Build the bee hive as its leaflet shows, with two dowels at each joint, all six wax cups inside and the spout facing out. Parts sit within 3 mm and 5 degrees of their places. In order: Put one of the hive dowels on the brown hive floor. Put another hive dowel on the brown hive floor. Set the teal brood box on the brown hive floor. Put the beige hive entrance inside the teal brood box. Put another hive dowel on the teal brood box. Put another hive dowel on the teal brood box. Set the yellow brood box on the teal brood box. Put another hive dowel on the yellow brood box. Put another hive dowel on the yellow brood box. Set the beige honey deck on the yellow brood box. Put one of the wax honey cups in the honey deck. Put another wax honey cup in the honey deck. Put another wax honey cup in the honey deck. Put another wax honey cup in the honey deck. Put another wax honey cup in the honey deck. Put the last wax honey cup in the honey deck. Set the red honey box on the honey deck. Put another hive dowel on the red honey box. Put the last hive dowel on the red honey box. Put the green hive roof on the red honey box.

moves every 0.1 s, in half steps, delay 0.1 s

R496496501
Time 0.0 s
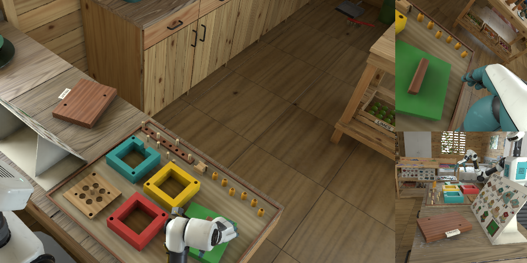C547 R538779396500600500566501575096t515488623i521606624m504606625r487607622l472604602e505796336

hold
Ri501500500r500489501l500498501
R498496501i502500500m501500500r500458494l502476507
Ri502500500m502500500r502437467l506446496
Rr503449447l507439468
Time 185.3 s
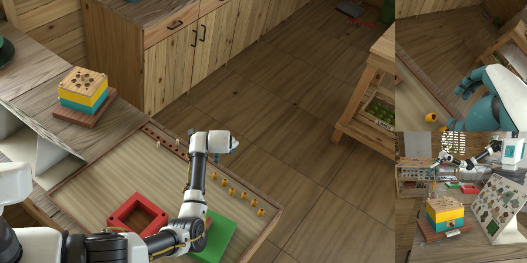C547 R547788486501600501540499592038t515520624i524573625m507573625r490540566l478539559e514759389

R499554496
R498528498500502500500
hold
hold
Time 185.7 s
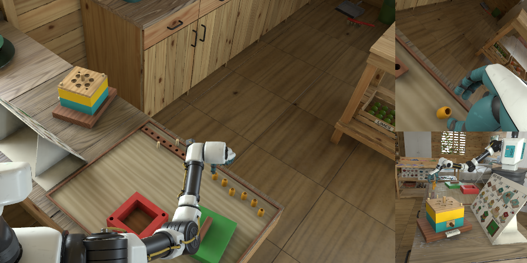C547 R547801486499600499544501590038t515520624i524573625m507573625r490540566l478539559e511763389

hold
hold
R498514498
R500532498
R501540496
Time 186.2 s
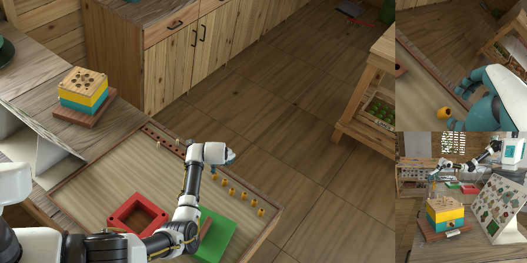C547 R547802486500600499545501590038t515520624i524573625m507573625r490540566l478539559e510763389

R499536496
R497530495
R496522497
R498508498500500498500
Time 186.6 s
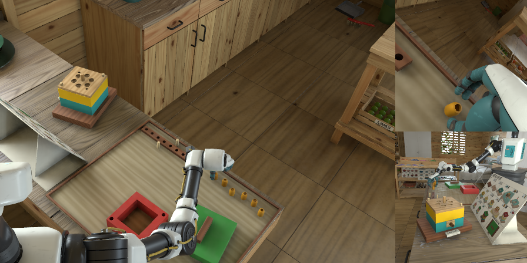C547 R547811486499600499544501590038t515520624i524573625m507573625r490540566l478539559e508764389

hold
hold
hold
Rt500505500i500495500m500495500
hold
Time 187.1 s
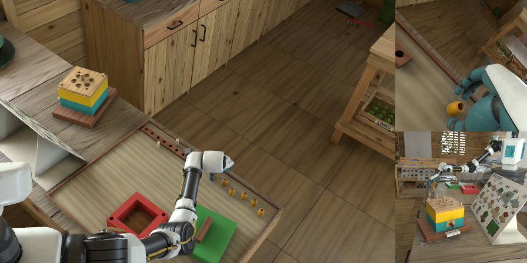C547 R547812486500600499545501590038t515521624i524573625m507573625r490540566l478539559e508765389

Rt500505500i500495500m500495500
Rt500504500i500495500m500495500
Rt500503500i500495500m500495500
Rt500503500i500495500m500495500
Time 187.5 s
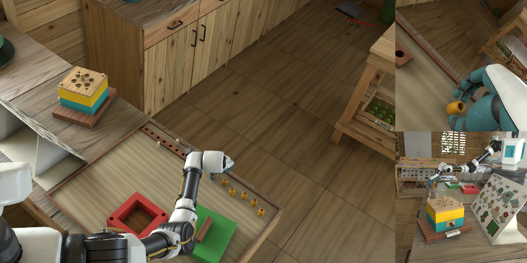C547 R547812486500600499545501590025t515527624i524566625m507566625r490540566l478539559e508765389

Rt500504500i500495500m500495500
Rt500504500i500495500m500495500
Rt500504500i500495500m500495500
Rt500499500i500495500m499500500
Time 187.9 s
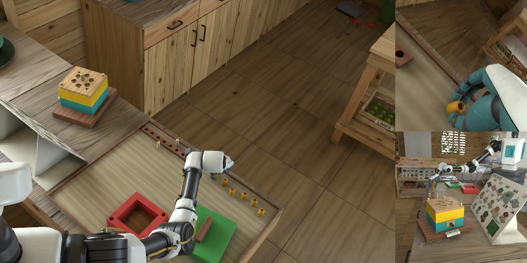C547 R547812486500600499544501590016t515529625i524560626m507561626r490540566l478539559e508765389

R498494498t500503499i499499499m500498499
R498490498t501509498i499498499m500496498r500500499l501500499
R498480498t501511497r500500497l501500497
R498470498i499497499
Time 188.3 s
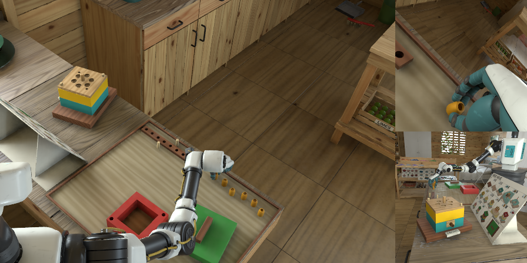C547 R547811486500600499545501590015t515530624i524560625m507561625r490540565l479539559e508765389

R501454496t500508498i499495498m499495498r500500497
R499436496500498500500r500500497l501501498
R496420497500492500500l501501498
R494406497500482500500i500496499r500500497l500501498
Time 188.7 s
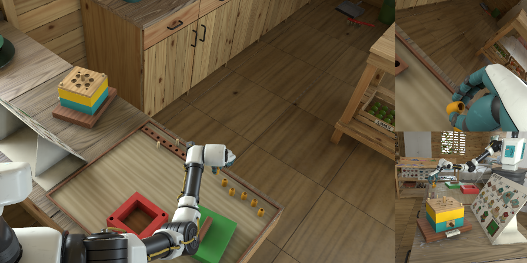C547 R547801486500600499543501590015t515530624i524559625m506560625r490540561l479540555e510763388

R494400499500476500500
R494398501500470500500t501509498r500501497l500500498
R489400504500468502500t501510498i499496499l500501498
R486398508500470502500t501511497i499495499m500495498r500501498
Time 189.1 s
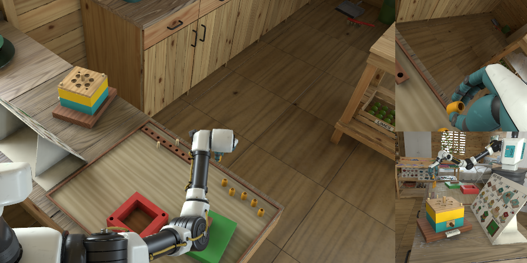C547 R546782486500600499526500597014t515530624i524559625m506560625r490540558l478541553e517757389

R477412512500474500500m500494498r500501498l500501498
R466436518500480500500i499495498r500501499
R466464516500486500500r500501499
R480484508
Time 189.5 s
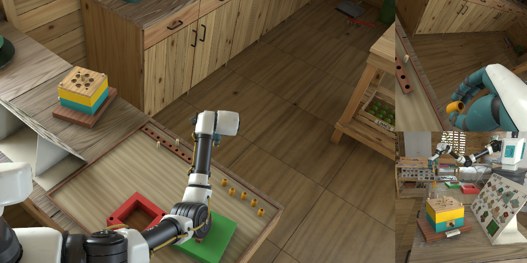C547 R541766490500600499509501600014t515531624i524559625m506560626r490541556l478542551e517750396

Rt500509498i499496499m500495498r499502499
hold
hold
hold
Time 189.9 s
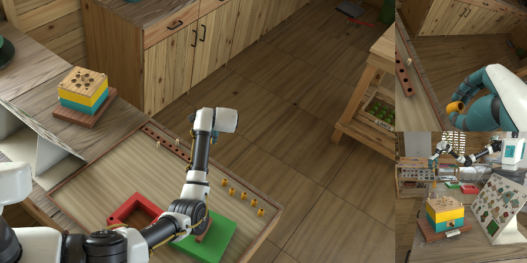C547 R540765490500600499508501600014t515530624i524559625m506560626r490543556l478542551e515749398

B501501501
B506505510
B515513525
R491498504500500500500 B525522541
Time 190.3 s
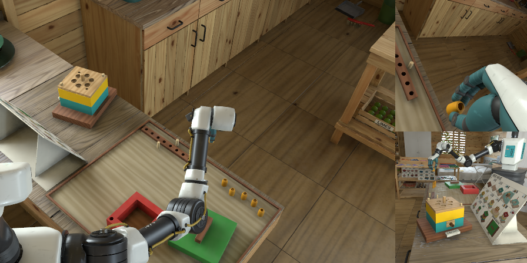C547 R536765493500600500506500600014t515530625i524559625m506560626r490543556l478542551e514749400

B532530553
B535533559
R493496502 B534532557
B529527549
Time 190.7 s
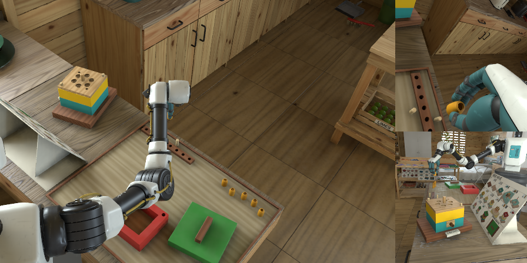C547 R493766523500600499489501599014t515530624i524559625m506560626r490543556l478542551e489749424

B521519535
B511510519
Rt501511497i499495498 B505503509
Rm500494497 B510501512
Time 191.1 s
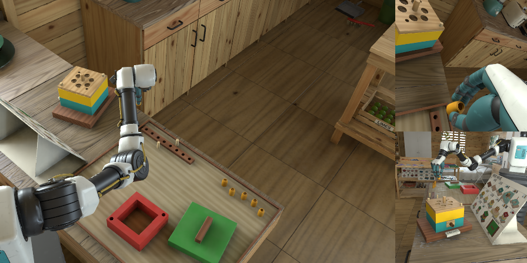C547 R468765535501600500481501598014t515530624i524559625m506560626r490543556l478542551e472749438

B520502523
B528505533
Rt501512497 B535507541
B539507545
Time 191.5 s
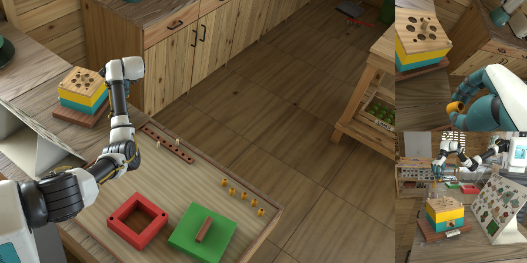C547 R451765548499600500473500596014t515530624i524559625m507560625r490543556l478542551e461749450

B539507545
B536507543
B530505536
B522504526
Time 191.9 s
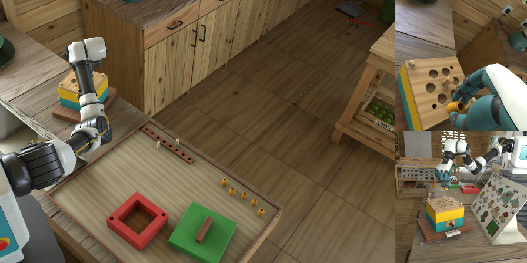C547 R414766568500600499460501592014t515531624i524559625m507560625r490543556l478542551e438749472

B513502516
hold
hold
hold
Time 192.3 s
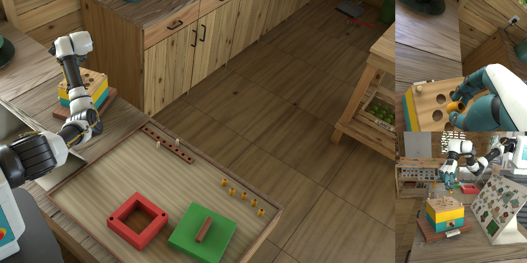C547 R403765572500600500457501590014t515531624i524559625m507560625r490543556l478542551e430749479

hold
hold
hold
hold
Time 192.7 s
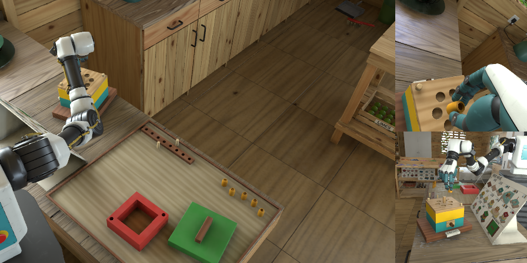C547 R404765572500600500457500590014t515531624i524559625m507560625r490543556l478542551e429749479

hold
hold
hold
R498516493
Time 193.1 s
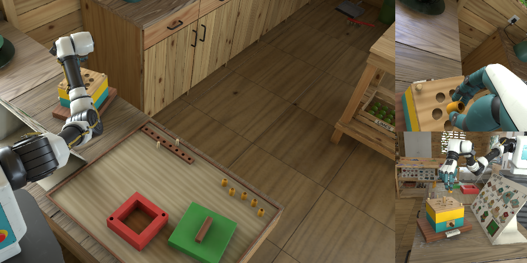C547 R404765572500600500457500590014t515531624i524559625m507560625r490543556l478542551e429749479

R495538490
R494544492
R497536495
R498528496
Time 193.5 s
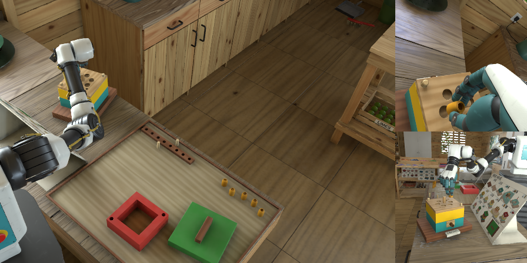C547 R403773571500600500457500590014t515531624i524559625m507560625r490543556l478542551e430752477

R498518496
R498508496
hold
hold
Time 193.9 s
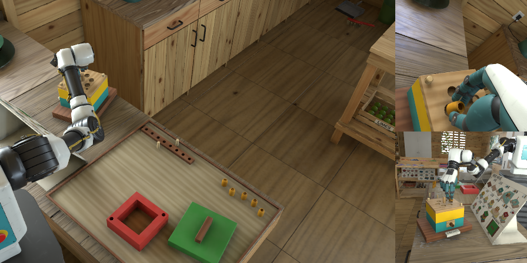C547 R403777571500600500457500590014t515531624i524559625m507560625r490543556l478542551e430754476

R500498497
R500500500
R500504500
R498506499
R500508497
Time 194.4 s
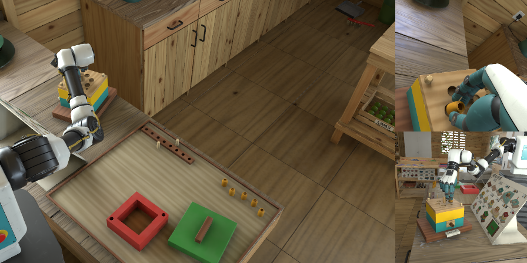C547 R403778571500600500457500590014t515531624i524559625m507560625r490543556l478542551e430754476

R500506497
R500504497
hold
hold
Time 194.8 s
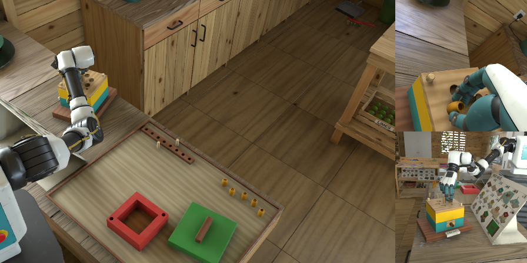C547 R403780572500600500457500590014t515530625i524559625m507560625r490543556l478542551e429755476

hold
hold
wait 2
Rt500506498i500498499m500497499
Rt499500500i500499500m500499500
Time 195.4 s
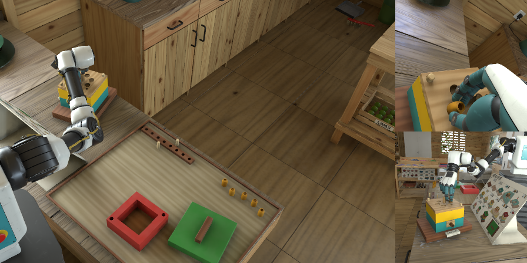C547 R403780572500600500457500590014t515530625i524559625m507560625r490543556l478542551e429755476

Rt500498500i500502500m500502500
Rt500496500i500504500m500504500
hold
Ri500504500m500503500
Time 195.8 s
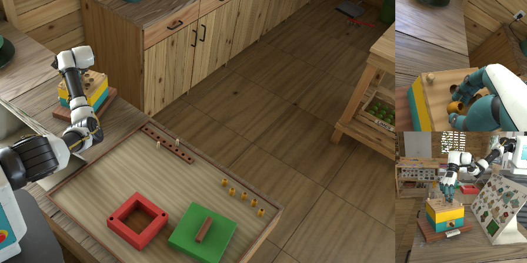C547 R403780572500600500457500590019t515528625i524561625m507562625r490543556l478542551e429755476

Rt500501500m500502500r500499502l500499501
Rr500498506l501498505
R498492496r500498504l500498504
R498484496r500498506l501498506
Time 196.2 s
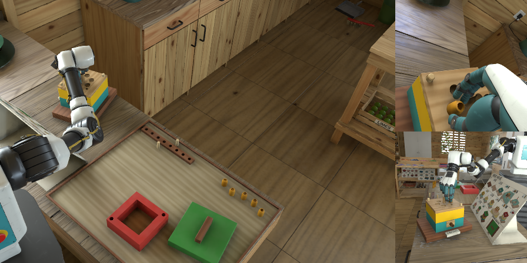C547 R403780572500600500457500590023t515527625i524565625m507566625r490542558l478541552e429755476

R500472497i500501500r500499505
R503458497l501500504
R501442496
R500426497r500500501
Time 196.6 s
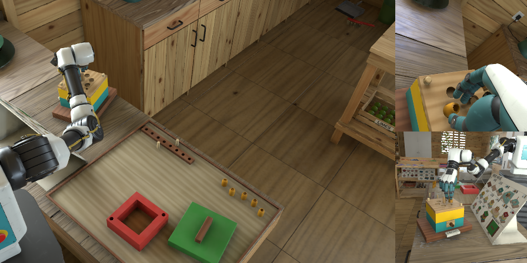C547 R403776572500600500457500590023t515527625i524566625m507566625r490540565l479539558e429753477

R498434496
R498464496
hold
hold
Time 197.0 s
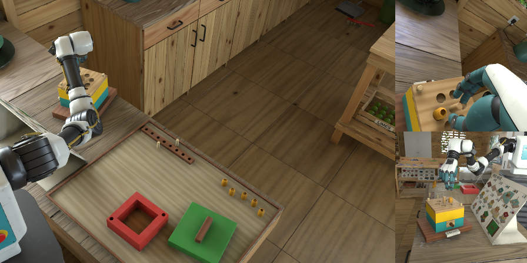C547 R403764572500600500457500590023t515527625i524566625m507566625r490540566l479539559e429749479

hold
hold
B496499495
B485498482
B470497465
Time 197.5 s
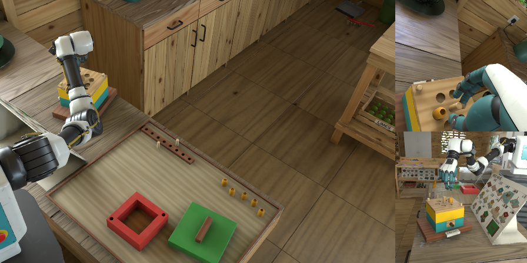C547 R404765571500600500457501590023t515527625i524566625m507566625r490540566l479539559e430749479

B456496450
B449495443
B449495442
B455495448
